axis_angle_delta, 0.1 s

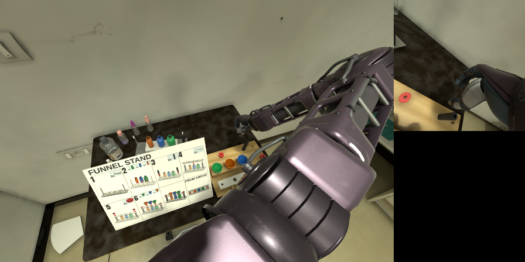R 302 -500 166, 0 0 -100, 86 -51 0, 32, tips 12 17 104, 20 61 105, 6 61 105, -8 34 55, -18 33 50. Base. Head -42 52. Camera 105 -54 744, 45 -41 -79, -68 -74 0

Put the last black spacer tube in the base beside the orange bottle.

position: -3.3 -2.7 -2.1; rotation: 0.01 -0.01 -1.00 6.0; gripper: 3.2; thumb: 0.0 0.0 0.0; index: 0.0 0.0 0.0; middle: 0.0 -0.1 0.0; ring: 0.0 0.0 0.0; little: 0.0 0.0 -0.1
base: 0.0 0.0 0.0
head: 0.1 0.0
